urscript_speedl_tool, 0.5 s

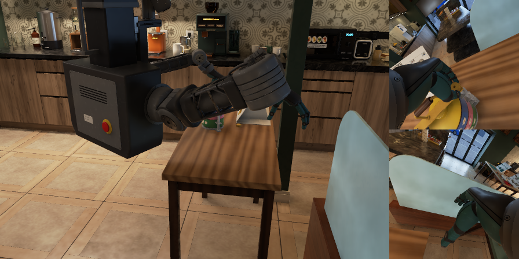R 314 385 1034, 5 99 14, 90 1 -43, 96, tips 15 -12 123, 21 106 124, 4 106 125, -13 107 122. L 128 465 1596, 0 100 0, -100 0 -6, 18, tips 15 -29 124, 23 -63 126, 5 -62 124, -10 -43 56. Base. Camera 1438, 0 38 93, 100 0 0

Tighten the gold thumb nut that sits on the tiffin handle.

speedl(in_tool([0.000, 0.000, 0.000, 0.00, 0.00, 0.00]), a=5) # right
rq_move(0) # right
set_thumb([0.000, 0.000, 0.000]) # right
set_index([0.000, 0.000, 0.000]) # right
set_middle([0.000, 0.000, 0.000]) # right
set_ring([0.000, 0.000, 0.000]) # right
speedl(in_tool([0.000, 0.000, 0.000, 0.00, 0.00, 0.32]), a=5) # left
rq_move(246) # left
set_thumb([-0.002, 0.001, -0.002]) # left
set_index([0.000, 0.000, 0.000]) # left
set_middle([0.000, -0.003, 0.002]) # left
set_ring([0.000, 0.000, 0.000]) # left
set_base([0.000, 0.000, 0.000])
